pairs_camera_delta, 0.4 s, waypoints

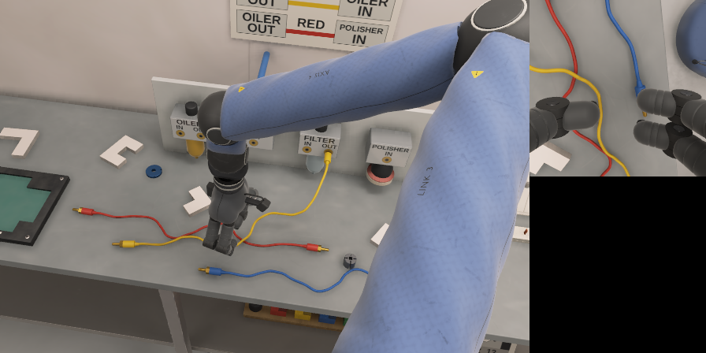R -75 131 1053, -2 66 75, -39 68 -62, 29, tips 0 -27 159, 15 25 160, -15 25 160. Base. Camera 1883, 3 -66 -75

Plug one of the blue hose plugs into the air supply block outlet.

position x=-35 y=+57 z=+21 rotation rx=+0.4 ry=-10.2 rz=-10.7 grip=+1 thumb thumb_x=+0 thumb_y=+0 thumb_z=+0 index index_x=+0 index_y=+0 index_z=+0 middle middle_x=+0 middle_y=-1 middle_z=+0 | base forward=+0 left=+0 turn_left=+0.0
